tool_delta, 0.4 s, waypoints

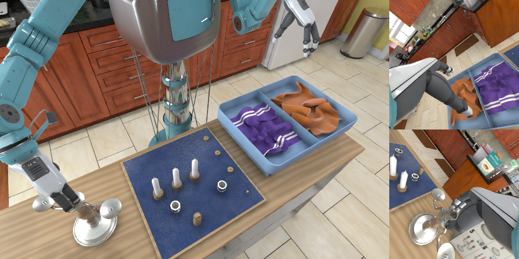R -300 505 222, -2 100 1, 70 2 -72, 29, tips 16 25 124, 24 69 126, 7 69 126. L 316 341 659, 0 100 0, -69 0 72, 96, tips 15 12 123, 21 -106 124, 4 -106 125. Base. Camera 713, 1 75 66, 100 -2 0

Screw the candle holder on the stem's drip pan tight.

R499502498498500430478t501517496i499490498m499492498 L500500500
